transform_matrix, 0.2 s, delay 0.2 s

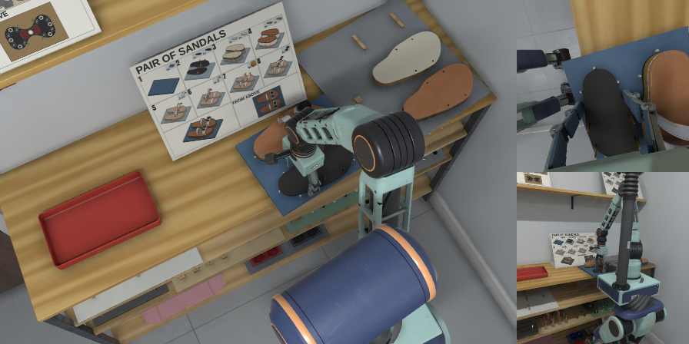R 382 -20 35, 0 0 -100, 99 11 0, 86. Base. Camera -124 277 1428, 38 -13 -92, -44 -90 -5
matrix: -0.115 0.993 0.000 0.382 0.993 0.115 -0.003 -0.020 -0.003 0.000 -1.000 0.035; gripper: 0.086
base: 0.000 0.000 0.000

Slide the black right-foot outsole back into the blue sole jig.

matrix: -0.115 0.993 -0.004 0.383 0.993 0.115 0.015 -0.002 0.015 -0.002 -1.000 0.034; gripper: 0.076
base: 0.000 0.000 0.001
